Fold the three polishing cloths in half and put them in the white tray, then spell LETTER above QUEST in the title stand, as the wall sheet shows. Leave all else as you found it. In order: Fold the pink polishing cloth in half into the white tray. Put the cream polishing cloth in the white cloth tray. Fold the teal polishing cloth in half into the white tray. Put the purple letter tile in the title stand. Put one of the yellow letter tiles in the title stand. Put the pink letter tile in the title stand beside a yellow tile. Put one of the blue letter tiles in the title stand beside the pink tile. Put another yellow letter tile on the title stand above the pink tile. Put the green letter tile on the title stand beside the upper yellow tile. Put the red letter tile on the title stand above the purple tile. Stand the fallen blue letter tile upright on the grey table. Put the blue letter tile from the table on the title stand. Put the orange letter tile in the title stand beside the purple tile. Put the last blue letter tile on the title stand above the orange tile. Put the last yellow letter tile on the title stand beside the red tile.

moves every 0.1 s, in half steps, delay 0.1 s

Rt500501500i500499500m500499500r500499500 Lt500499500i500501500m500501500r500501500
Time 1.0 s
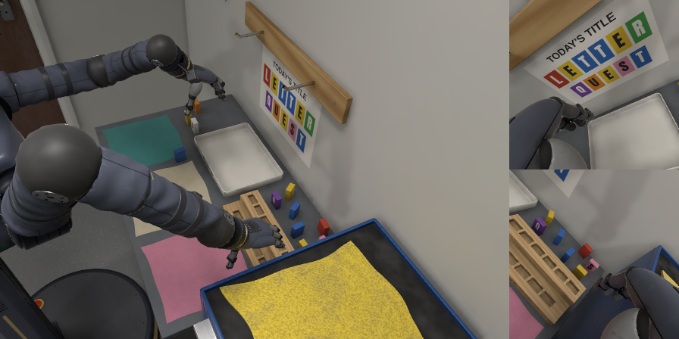C546 R507700378500600500576500564096t515488623i521606624m504606625r487607622l472604602e446591337 L473674480500600500423500436096t515512623i521394624m504394625r487393622l472396602e396666504

R496502501t500509501i500491501m500491500r500491500l500493504 L498508490500504500500t500491501i500509501m500509500r500509500l500507504e495500505
R489504505t500511501i500487501m500488500r500488500l500491505 L492522473500510500500t500489501i500513501m500512500r500512500l500509505e492498510
R479506509500502500500t500515501i500486501m500488500r500488500l501491504 L486536456500514500500t500485501i500514501m500512500r500512500l501509504e491494512
R472508511500504500500t500513500i500488500m500488500r500488500l501490504 L484544442500520500500t500487500i500512500m500512500r500512500l501510504e489486515
R470508511t500512500i500489500m500488500r500488500l500492503 L482550432500524500500t500488500i500511500m500512500r500512500l500508503e489480515
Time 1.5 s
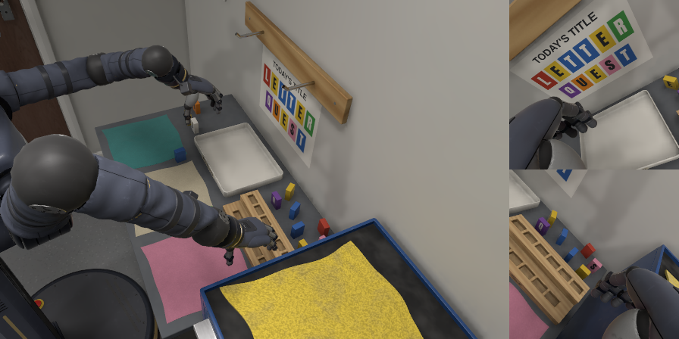C546 R504701379500600500577500564076t515502624i521591626m504593625r488594622l472595607e445592333 L471680473500600500418500443076t515498624i521409626m504406625r488406622l472405607e395666506

R468510512500502500500t500506500i500498500m500498500r500493500l500494502 L484552430500524500500t500495500i500502500m500502500r500507500l500506502e497490505
R466514512500504500500t501521498i500490499m500495499r500495500l500494500 L484552430498522500500t501480498i500509499m500505499r500505500l500506500e503512495
R467518510500504500500t500504500i500498500m500499500l500496500 L482554430498522500500t500496500i500502500m500501500l500504500
R470520505t501516498i500490499m500493499 L482556430500522500500t501484498i500510499m500507499
R473526498500502500500t499491500i500503500m500497500 L484556434500520500500t499508500i500498500m500503500r500501500
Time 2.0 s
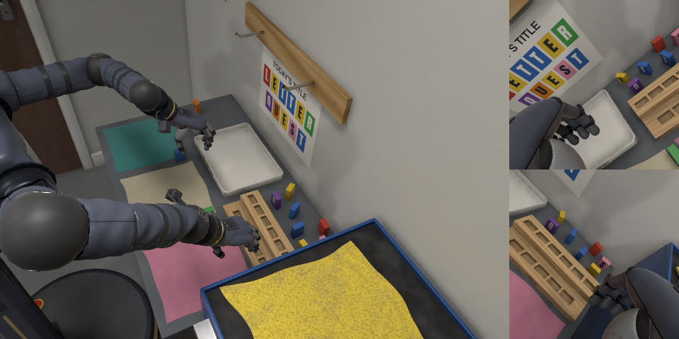C546 R495705382500600500579500561048t515519624i521580625m504584625r488583622l472584609e444601319 L466695453500600500407500462049t516481624i521420625m504416625r488417622l472416609e394666506

R472532494500504500500 L487554437498516500500t499507500
R471538492t499490501 L489554435498514500500t499510501
R473540490 L489556435500514500500
R473540488500502500500 L485556436500514500500e513520474
R473540490 L481556437500514500500e513512476
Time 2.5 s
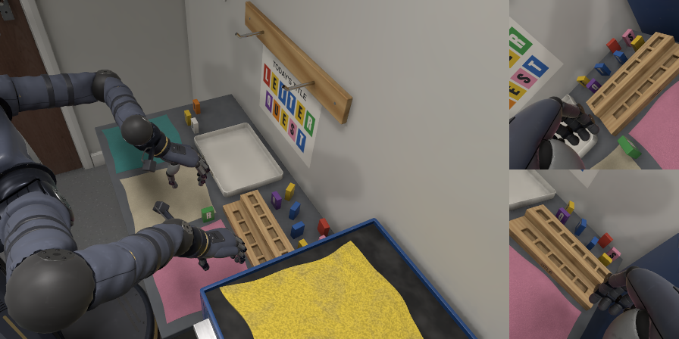C546 R487715380500600500580500560055t514512624i521582625m504582625r488583622l472584609e446615307 L462711435500600500403500477055t515488624i521418625m504418625r488417622l472416609e398676499

R473540492498502500500 L480556439500512500500e512518473
R479534490 L484548448500512500500
R484524492500502500500 L489536462498508500500
R489514496 L495522477498504499500
hold
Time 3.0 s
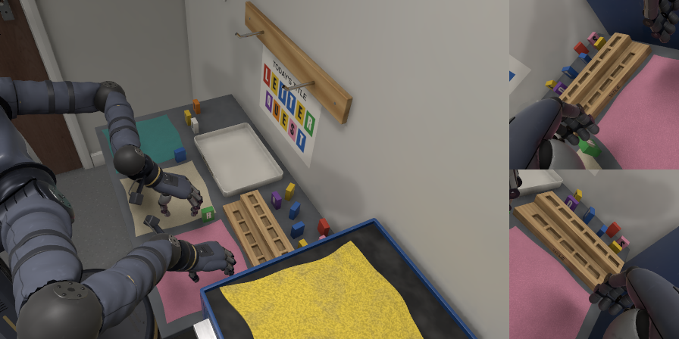C546 R481724378500600500582500558055t514512624i521582625m504582625r488583622l472584609e447625302 L458724421500600500401500487055t515488624i521418625m504418625r488417622l472416609e400681492

hold
hold
hold
R500518498 L500516502
R501538498 L503536503
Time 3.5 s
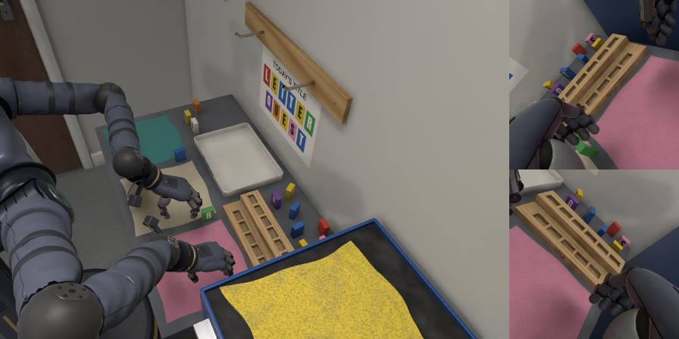C546 R481724377500600500582500558055t514512624i521582625m504582625r488583622l472584609e447625302 L458724420501600499401501487055t515488624i521418625m504418625r488417622l472416609e401681492

R503554497 L504554501e486544493
R503564497 L506566501e480560486
R503570497 L506568501e474566486
R503568497 L507562503e476554485
R500552498 L505550503500500500500e483536490
